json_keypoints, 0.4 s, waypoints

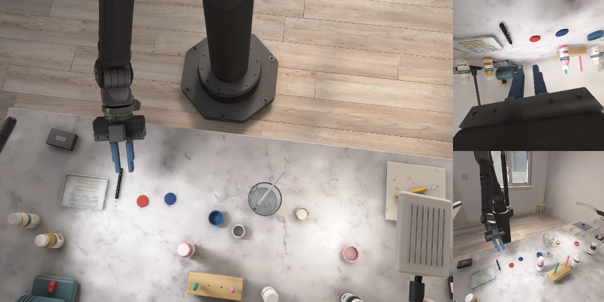R 566 327 96, 51 67 -54, -82 57 -7, 20. Camera 471 629 1007, -13 -19 -97, -79 61 -2
{"arm": {"points": [505.0, 247.0, 161.3, 582.2, 315.9, 97.4, 549.7, 338.3, 94.5]}}

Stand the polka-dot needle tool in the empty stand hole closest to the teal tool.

{"arm": {"points": [522.2, 232.1, 112.5, 605.7, 291.4, 46.9, 577.0, 318.7, 46.9]}}
